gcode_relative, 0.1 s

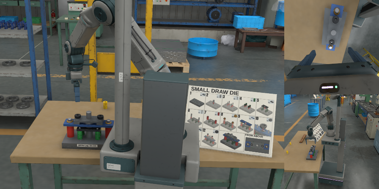R 255 434 252, 0 0 -100, -93 -38 0, 110. Base. Camera -1068 -55 809, 92 13 -37, 15 -99 3

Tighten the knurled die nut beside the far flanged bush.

M2
